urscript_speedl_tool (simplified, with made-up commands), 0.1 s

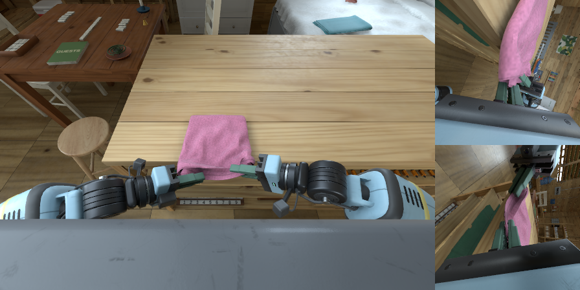R 50 419 181, -85 42 31, -40 -91 14, 6. L -50 422 158, 83 43 37, 39 -90 17, 4. Base. Head 0 58. Camera 1265, 0 85 53, 100 0 0

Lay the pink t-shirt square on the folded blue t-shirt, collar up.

right: speedl(in_tool([0.000, 0.000, 0.000, 0.00, 0.00, 0.00]), a=5)
right: rq_move(255)
left: speedl(in_tool([0.000, 0.000, 0.000, 0.00, 0.00, 0.00]), a=5)
left: rq_move(255)
set_base([0.000, 0.000, 0.00])
set_head([0.00, 0.00])
